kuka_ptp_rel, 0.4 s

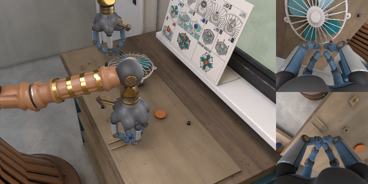R joints 61 -10 -45 109 -8 -101 -18, 478 -303 63, 0 -1 -100, 100 0 0, 9, tips 0 -16 179, 14 0 180, 0 13 179, -14 -1 180. L joints 40 71 -115 106 -117 73 -34, 568 119 162, 0 0 -100, -31 -95 0, 25, tips 0 22 178, 22 0 178, 0 -22 178, -22 0 178. Torso joints 574. Base. Camera 230 -881 819, 33 68 -65, 90 -43 0

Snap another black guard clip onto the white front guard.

R: PTP_REL {A1 -5.44, A2 8.87, A3 -10.15, A4 -1.82, A5 6.33, A6 -4.64, A7 17.22}
R: GRIP(0.0)
L: PTP_REL {A1 -0.20, A2 -1.83, A3 2.75, A4 -8.73, A5 1.29, A6 -0.85, A7 6.89}
L: GRIP(23.1)
L: SET_thumb({thumb_x 0.0, thumb_y 1.9, thumb_z 1.2})
L: SET_index({index_x 2.4, index_y 0.0, index_z 2.3})
L: SET_middle({middle_x -0.1, middle_y -2.6, middle_z 2.2})
L: SET_ring({ring_x -2.4, ring_y 0.0, ring_z 2.3})
